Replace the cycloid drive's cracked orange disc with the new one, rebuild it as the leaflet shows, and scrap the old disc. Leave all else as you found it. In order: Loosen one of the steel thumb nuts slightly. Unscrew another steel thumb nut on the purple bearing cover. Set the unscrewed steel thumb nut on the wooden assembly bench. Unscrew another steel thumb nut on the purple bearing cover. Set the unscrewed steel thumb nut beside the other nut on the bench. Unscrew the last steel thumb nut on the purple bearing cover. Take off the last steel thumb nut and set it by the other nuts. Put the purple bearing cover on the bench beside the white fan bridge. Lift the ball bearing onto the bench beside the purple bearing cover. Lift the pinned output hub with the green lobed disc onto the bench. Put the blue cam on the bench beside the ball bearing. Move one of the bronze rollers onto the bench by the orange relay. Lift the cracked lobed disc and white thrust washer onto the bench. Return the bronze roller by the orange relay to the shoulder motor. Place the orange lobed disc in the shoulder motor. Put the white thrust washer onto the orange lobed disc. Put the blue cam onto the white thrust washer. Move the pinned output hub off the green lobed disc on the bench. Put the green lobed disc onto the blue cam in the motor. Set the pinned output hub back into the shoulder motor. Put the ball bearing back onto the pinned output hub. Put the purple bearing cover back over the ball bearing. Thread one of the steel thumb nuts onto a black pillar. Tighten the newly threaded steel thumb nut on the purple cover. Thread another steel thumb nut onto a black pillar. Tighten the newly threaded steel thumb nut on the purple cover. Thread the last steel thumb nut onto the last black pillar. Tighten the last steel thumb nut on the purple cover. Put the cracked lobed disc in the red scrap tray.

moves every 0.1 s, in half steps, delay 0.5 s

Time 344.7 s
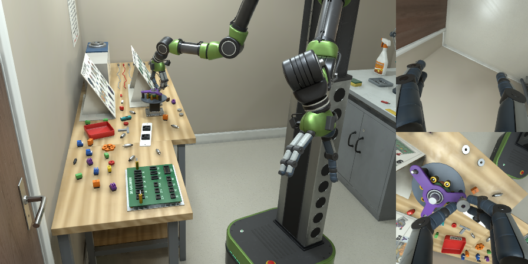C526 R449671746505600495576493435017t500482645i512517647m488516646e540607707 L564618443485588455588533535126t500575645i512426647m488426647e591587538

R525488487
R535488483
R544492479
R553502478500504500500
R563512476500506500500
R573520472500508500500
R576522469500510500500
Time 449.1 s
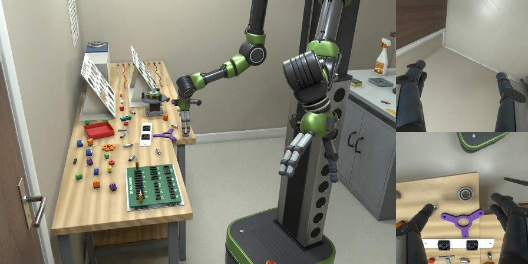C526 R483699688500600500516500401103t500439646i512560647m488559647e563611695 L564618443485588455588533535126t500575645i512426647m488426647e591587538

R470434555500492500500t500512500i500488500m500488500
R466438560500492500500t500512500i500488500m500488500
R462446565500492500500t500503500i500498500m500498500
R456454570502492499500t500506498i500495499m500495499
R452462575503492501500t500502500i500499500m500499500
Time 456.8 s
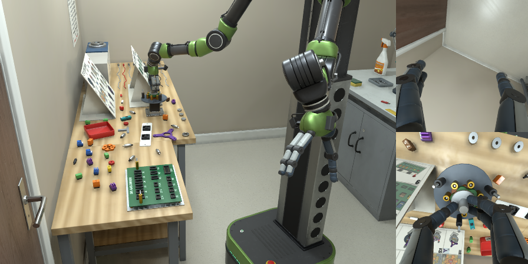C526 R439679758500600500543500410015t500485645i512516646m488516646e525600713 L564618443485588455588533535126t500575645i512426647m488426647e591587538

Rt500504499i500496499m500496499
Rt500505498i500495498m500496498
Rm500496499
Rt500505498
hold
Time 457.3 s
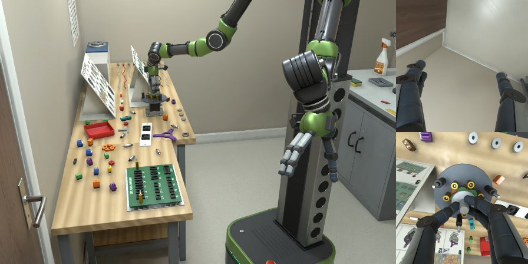C526 R439679758500600500543500410006t500489645i512512647m488512646e525600713 L564618443485588455588533535126t500575645i512426647m488426647e591587538

hold
hold
hold
hold
hold
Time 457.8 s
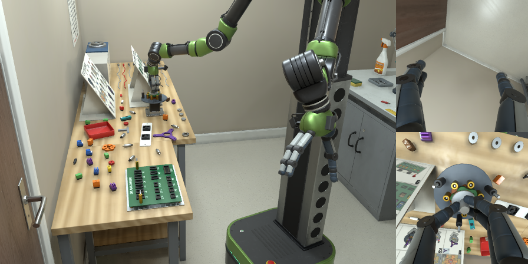C526 R439679758500600500543500410004t500490645i512511646m488510646e525600713 L564618443485588455588533535126t500575645i512426647m488426647e591587538

hold
R501496502t500504499
hold
R503494501
R504494502t500503499i500497499m500498500
R504492502t500502499i500498499m500499500
Rt500501500
R503494501i500499500
hold
R503498498t500500499
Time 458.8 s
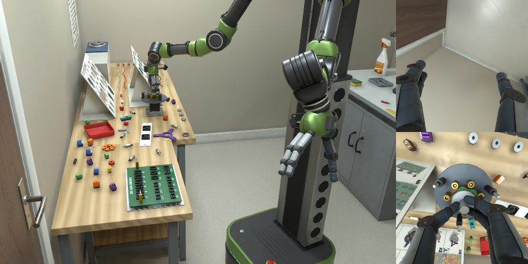C526 R439678758500600500543500410004t500490645i512511646m488510646e525600713 L564618443485588455588533535126t500575645i512426647m488426647e591587538

Rm500499500
hold
Rt500502500
Ri500498499m500498499
hold
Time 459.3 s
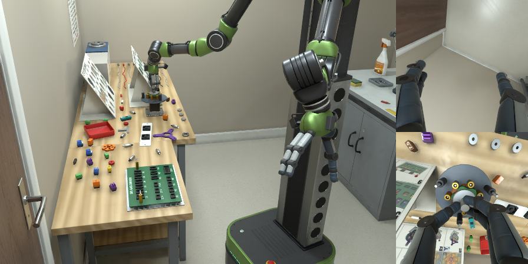C526 R440677758500600500543500410004t500489645i512510646m488510646e526600712 L564618443485588455588533535126t500575645i512426647m488426647e591587538

Rt500503499
hold
Rt500502499i500499500m500499500
Rt500501500
hold
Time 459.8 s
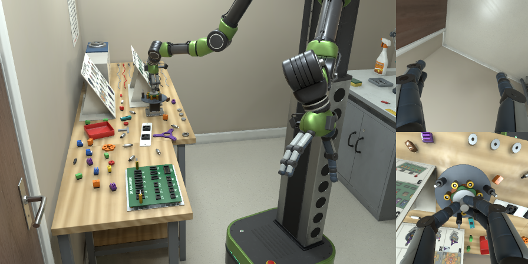C526 R440677758500600500543500410004t500489645i512510646m488510646e526600712 L564618443485588455588533535126t500575645i512426647m488426647e591587538

hold
Ri500499500
Rt500501500m500500499
hold
Rm500501500
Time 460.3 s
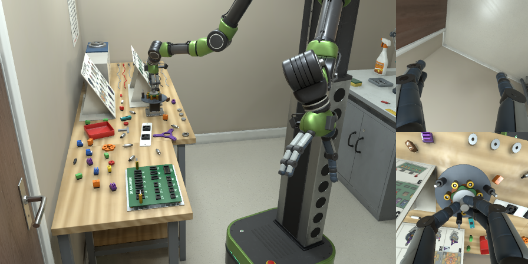C526 R440677758500600500543500410004t500489645i512510646m488509646e526600712 L564618443485588455588533535126t500575645i512426647m488426647e591587538

hold
Rt500501500
hold
Ri500500499
hold
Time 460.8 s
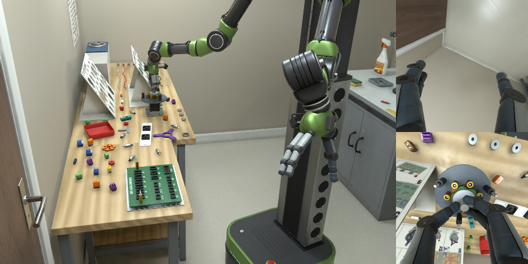C526 R440677758500600500543500410005t500488645i512510647m488510646e526600712 L564618443485588455588533535126t500575645i512426647m488426647e591587538

hold
hold
Ri500500501
hold
hold
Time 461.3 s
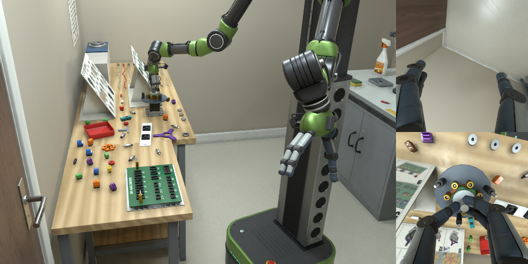C526 R440677758500600500543500410005t500488646i512510646m488511646e526600712 L564618443485588455588533535126t500575645i512426647m488426647e591587538

hold
hold
hold
hold
hold
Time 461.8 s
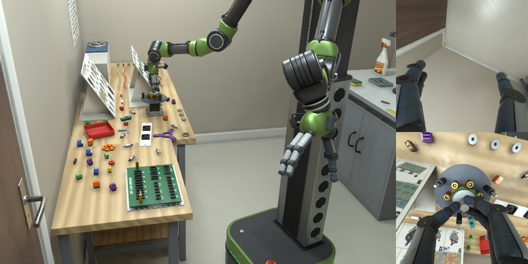C526 R440677758500600500543500410006t500488646i512511647m488511646e526600712 L564618443485588455588533535126t500575645i512426647m488426647e591587538

hold
hold
hold
hold
hold
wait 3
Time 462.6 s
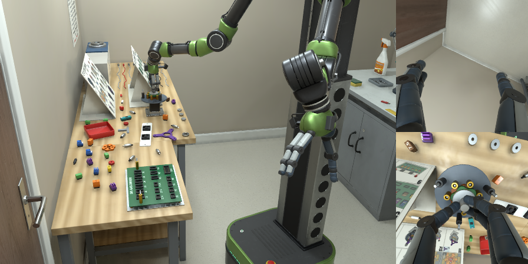C526 R440677758500600500543500410006t500488646i512511647m488511646e526600712 L564618443485588455588533535126t500575645i512426647m488426647e591587538

hold
hold
hold
hold
hold
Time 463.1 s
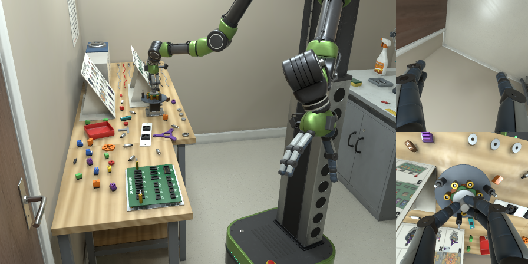C526 R440677758500600500543500410006t500488646i512511647m488511646e526600712 L564618443485588455588533535126t500575645i512426647m488426647e591587538

hold
hold
hold
hold
hold
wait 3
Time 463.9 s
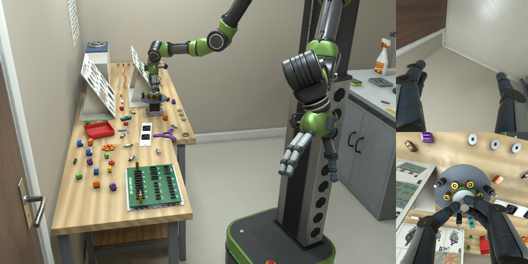C526 R440677758500600500543500410006t500488646i512511647m488511646e526600712 L564618443485588455588533535126t500575645i512426647m488426647e591587538

hold
hold
hold
hold
hold
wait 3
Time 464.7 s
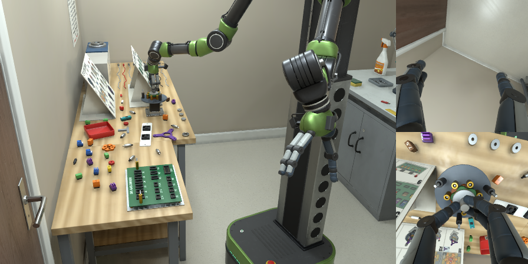C526 R440677758500600500543500410006t500488646i512511647m488511646e526600712 L564618443485588455588533535126t500575645i512426647m488426647e591587538

hold
hold
hold
hold
hold
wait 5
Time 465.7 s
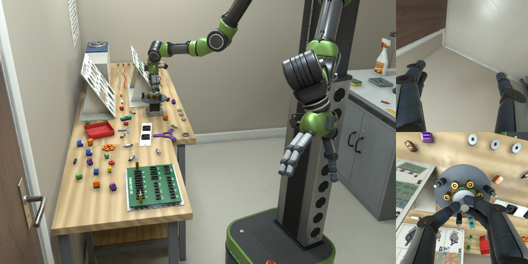C526 R440677758500600500543500410006t500488646i512511647m488511646e526600712 L564618443485588455588533535126t500575645i512426647m488426647e591587538

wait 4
Rt500500499
Rt500498499i500502499m500502500
Rt500492500i500507500m500507500
Rt500488500i500512500m500512500
Rt500489500i500511500m500511500
hold
hold
hold
R501498502
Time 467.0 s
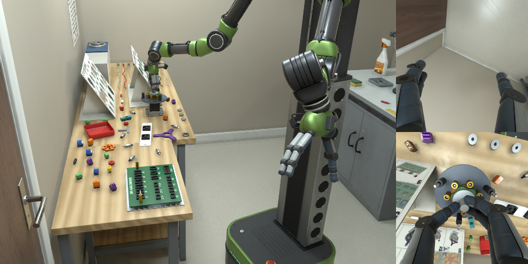C526 R440677758500600500543500410010t500486645i512513646m488513646e526600712 L564618443485588455588533535126t500575645i512426647m488426647e591587538

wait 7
R501500502
R500502500
R499504498
R499504496
R499506496
R499506496
R498504497
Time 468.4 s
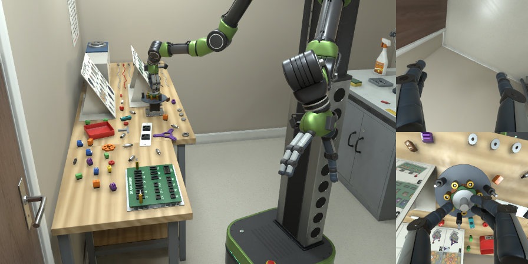C526 R440677758500600500543500410032t500475645i512524646m488524646e526600712 L564618443485588455588533535126t500575645i512426647m488426647e591587538

hold
hold
hold
hold
hold
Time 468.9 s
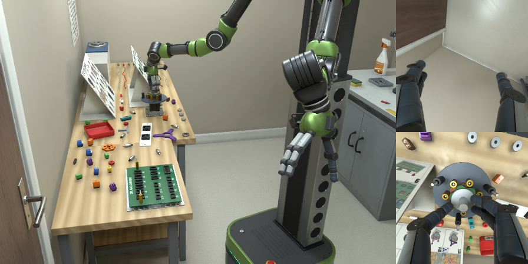C526 R439678757500600500543500410032t500475645i512524646m488524646e525599712 L564618443485588455588533535126t500575645i512426647m488426647e591587538

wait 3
Rt500504500i500497500
Rt500503501i500497501
Rt500503501
Rt500503501i500497501
Rt500503501i500497501
Rt500503501i500497501
Rt500504500i500497500
Rt500505500i500496500
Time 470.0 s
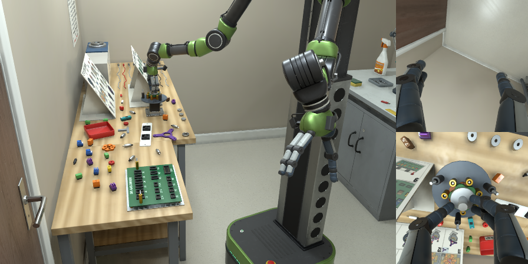C526 R438678757500600500543500410028t500477646i512522647m488524646e524599712 L564618443485588455588533535126t500575645i512426647m488426647e591587538

Rt500506499i500496499
Rt500506499i500496499
Rt500506499i500495499
Rt500506499i500496500
Rt500506499
